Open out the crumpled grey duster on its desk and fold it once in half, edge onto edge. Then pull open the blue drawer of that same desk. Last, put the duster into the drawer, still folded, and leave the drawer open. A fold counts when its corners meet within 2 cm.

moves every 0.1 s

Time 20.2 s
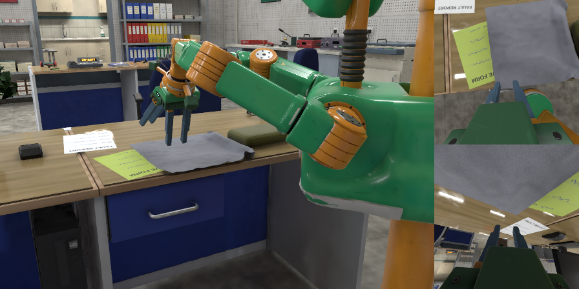C517 R442569531443572540443501418028e529523507 L471568476486594532590498544028e497515408

hold
hold
R502499500 L501500499
hold
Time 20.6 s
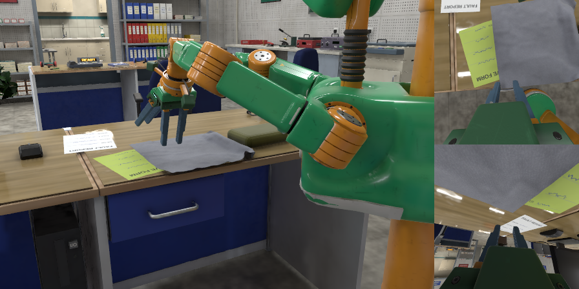C517 R441568530441570541443500418028e527524506 L470568476484594531589500545028e497516409

hold
hold
hold
R491512500505501506500 L497514498504500502500
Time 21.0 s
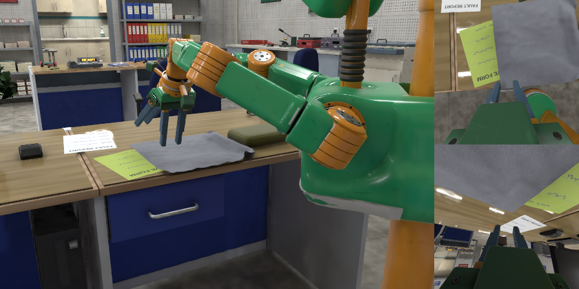C517 R440569530440569541443500418028e527524506 L470568476484594531589500545028e497516409

R481524499509502511500e490522494 L493529497507500504500e490509483
R481528497508501511500e489528494 L492533496506500503500
R487526497505500509500 L495528497505500502500
R494522498 L500523498
